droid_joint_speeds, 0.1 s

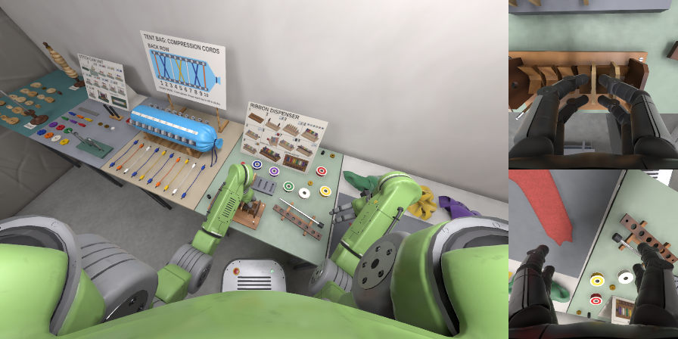R joints 40 -37 62 92 108 161 -22, 304 -386 167, 0 0 -100, 0 100 0, 126, tips 18 -74 147, 18 74 147, -18 74 147, -18 -74 147. L joints -25 -20 46 76 134 128 -135, 405 50 68, 0 0 -100, -41 -91 -1, 14, tips 18 15 146, 18 -15 147, -18 -15 147, -18 15 146. Torso joints 816. Base. Head 0 57. Camera 102 -1 829, 54 0 -84, 0 -100 0

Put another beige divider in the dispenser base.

[0.00, 0.00, 0.00, 0.00, 0.00, 0.00, 0.00, 0.00, 0.000, 0.000, 0.000, 0.000, 0.000, 0.000, 0.000, 0.000, 0.000, 0.000, 0.000, 0.000, 0.01, -0.09, 0.21, 0.02, -0.16, 0.25, -0.17, 0.89, 0.000, 0.000, 0.000, 0.000, 0.000, 0.000, 0.000, 0.000, 0.000, 0.000, 0.000, 0.000, 0.001, 0.000, 0.000, 0.00, 0.00, 0.00]
